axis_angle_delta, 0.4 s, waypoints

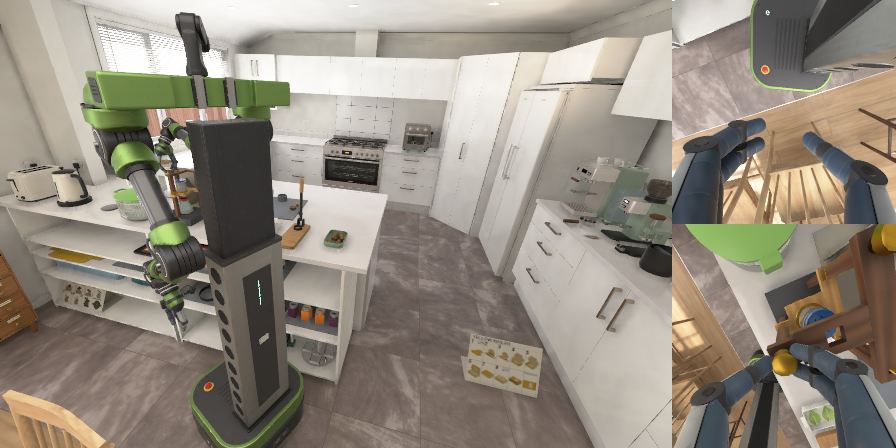R 771 -136 1225, 0 -1 -100, 13 -99 1, 16, tips 0 -18 144, 12 15 146, -12 15 145. L 37 220 840, 0 0 -100, -100 0 0, 40, tips 0 29 145, 12 -28 146, -12 -28 146. Base. Camera -902 491 1675, 55 -71 -44, -78 -62 4

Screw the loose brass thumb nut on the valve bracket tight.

right position: -0.1 -0.1 -0.2; rotation: 0.00 0.00 -1.00 54.8; gripper: 0.1; thumb: 0.0 2.6 -1.4; index: 0.0 -2.3 -1.1; middle: 0.0 -2.2 -1.0
left position: 0.0 0.0 0.0; rotation: 0.51 -0.86 0.01 0.1; gripper: 4.0; thumb: 0.0 0.0 0.0; index: 0.0 0.1 0.0; middle: 0.0 0.1 0.0
base: 0.0 0.0 0.0
